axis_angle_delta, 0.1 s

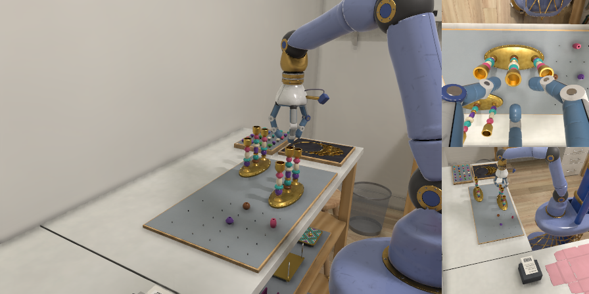R 445 -218 1025, 0 0 -100, 50 87 0, 46, tips 0 -31 147, 26 15 147, -27 15 147. Base. Camera 92 715 1330, 50 -80 -33, -85 -53 0

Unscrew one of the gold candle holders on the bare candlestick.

position: 0.0 0.0 -0.3; gripper: 4.6; thumb: 0.0 0.0 -0.1; index: 0.0 0.0 0.0; middle: 0.0 0.0 0.0
base: 0.0 0.0 0.0
